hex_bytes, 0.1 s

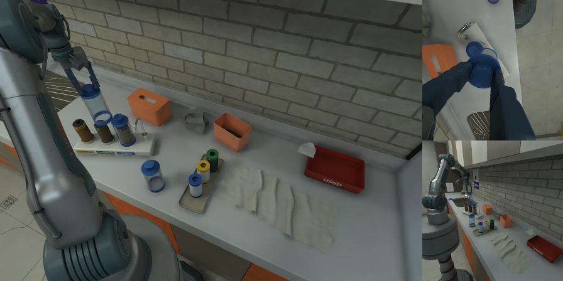R -474 518 684, 0 100 0, -80 0 -60, 40. Base. Camera 901, 1 76 65, 100 -1 0

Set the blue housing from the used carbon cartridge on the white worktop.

8557DA7FE7FC8038D3A88800800800
